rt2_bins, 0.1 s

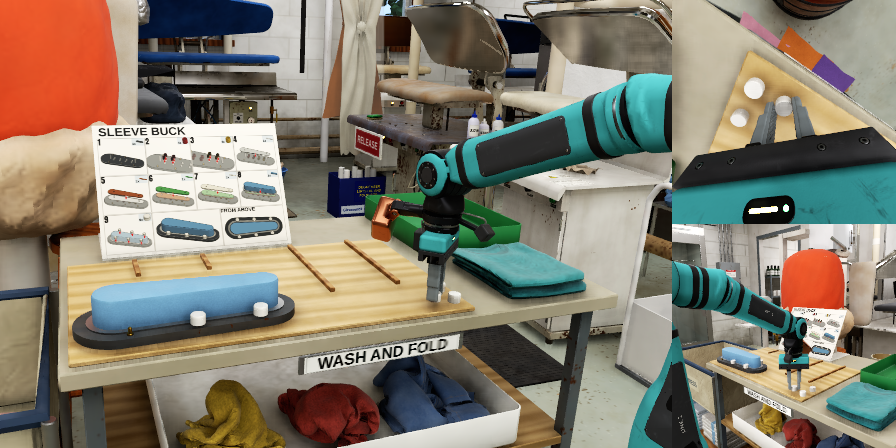R 484 -138 35, 0 0 -100, -25 97 0, 23. Base. Camera -37 863 490, 58 -76 -29, -79 -61 4

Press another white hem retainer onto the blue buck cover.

0 136 136 142 128 128 122 220 128 128 128
